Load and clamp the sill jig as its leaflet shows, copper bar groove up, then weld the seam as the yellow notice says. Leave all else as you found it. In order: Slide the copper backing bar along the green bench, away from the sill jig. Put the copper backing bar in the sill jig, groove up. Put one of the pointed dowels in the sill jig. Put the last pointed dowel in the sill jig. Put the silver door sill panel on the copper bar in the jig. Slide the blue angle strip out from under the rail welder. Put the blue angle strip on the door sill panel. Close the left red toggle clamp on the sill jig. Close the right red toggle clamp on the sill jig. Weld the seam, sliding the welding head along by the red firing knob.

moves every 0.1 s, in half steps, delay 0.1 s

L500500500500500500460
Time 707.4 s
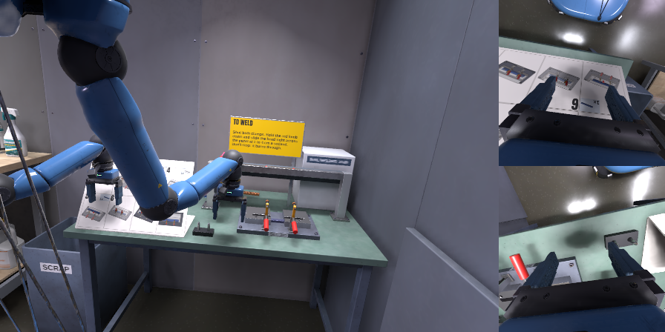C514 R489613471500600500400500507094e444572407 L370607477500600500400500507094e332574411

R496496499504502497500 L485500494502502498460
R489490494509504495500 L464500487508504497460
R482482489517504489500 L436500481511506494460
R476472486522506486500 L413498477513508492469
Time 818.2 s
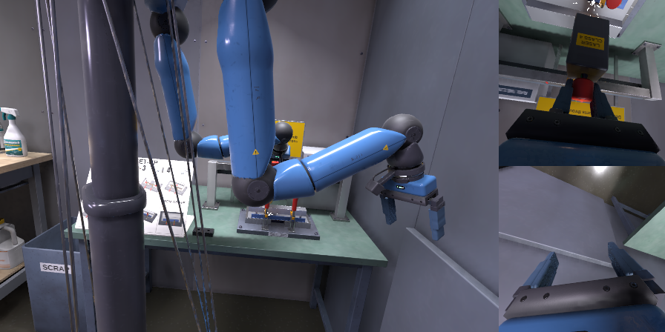C514 R600566380535593503455514588094e506542372 L532568509502570571400499504035e453541461

L516508500
L514508499
L514508499
L517508498
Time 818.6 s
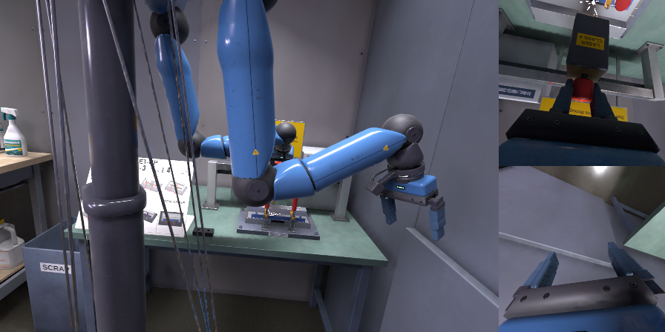C514 R600567380535594503455514588094e506542372 L535568509502570571400499504035e455541462

L517508498
L516508500
L514508499
L516508500
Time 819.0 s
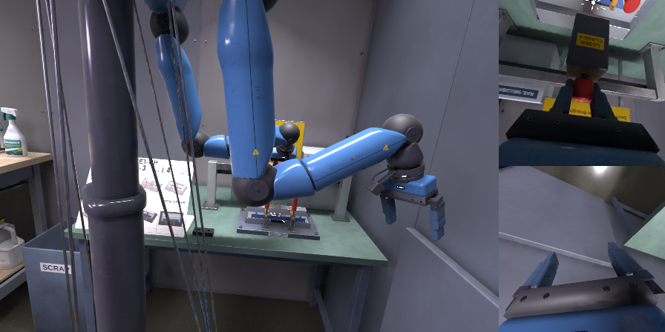C514 R600566380535593503455514588094e506542372 L538568508502570571400499504035e459540462

L517508498
L516508500
L516508500
L517508498
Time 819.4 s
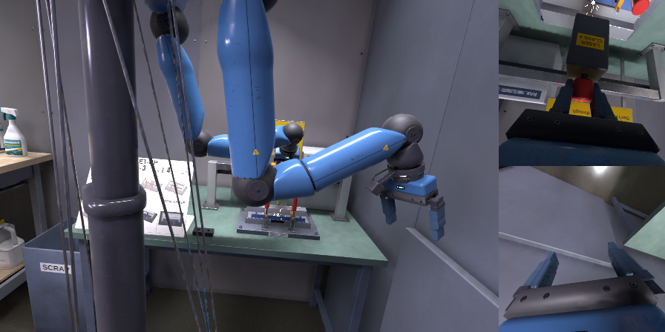C514 R600566380535593503455514588094e506542372 L541568508502570571400499504035e462539462

L517508498
L517508498
L517508498
L517508498
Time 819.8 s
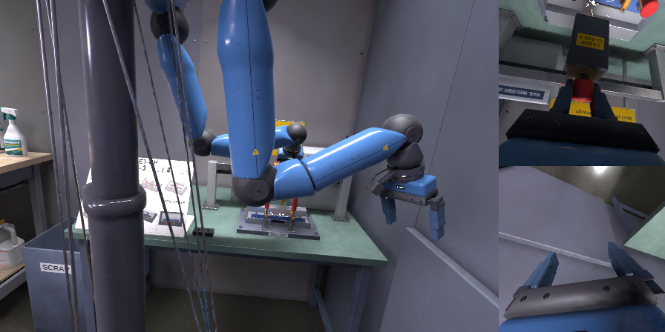C514 R600566380535593503455514588094e506542372 L545568508502570571400499504035e465538462

L517508498
L517508498
L517508498
L517508498
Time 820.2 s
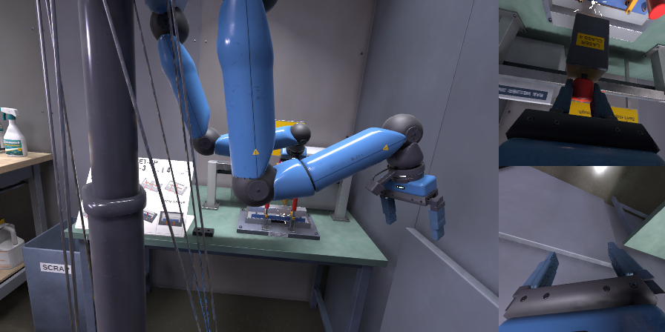C514 R600566380535593503455514588094e506542372 L547568508502570571400499504035e467538462

L517508498
L517508498
L517510498
L515510497
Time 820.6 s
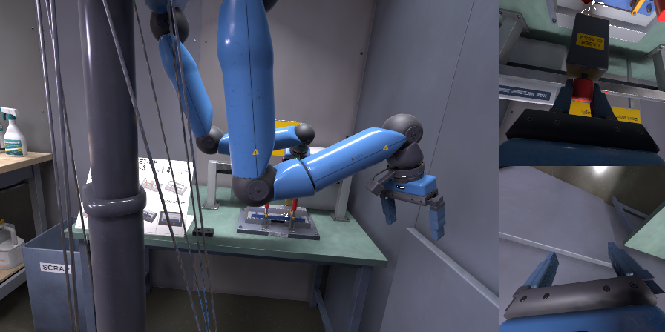C514 R600566380535593503455514588094e506542372 L551568508502570571400499504035e471536462

L515510497
L515510497
L514510499
L514510499
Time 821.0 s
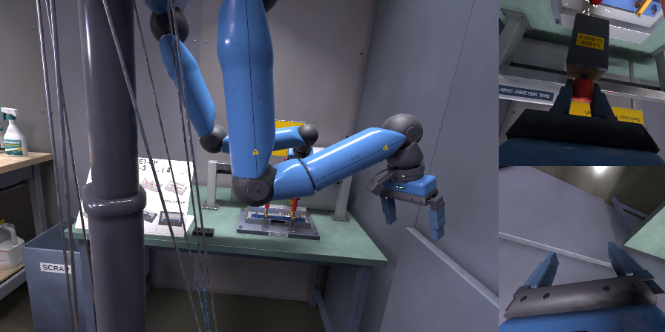C514 R600566380535593503455514588094e506542372 L554568508502570571400499504035e473535462

L515510497
L515510497
L515510497
L515508497
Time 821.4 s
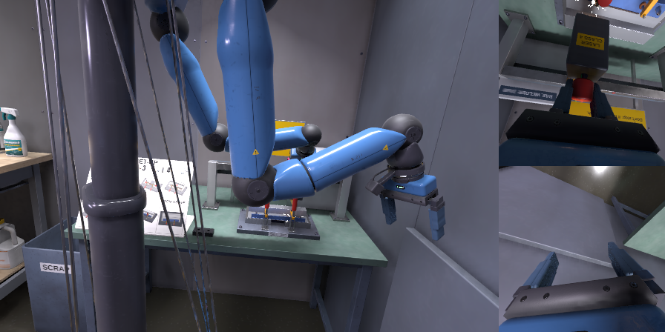C514 R600566380535593503455514588094e506542372 L557568507502570571400499504035e477534462

L517508498
L517508498
L517508498
L517510498
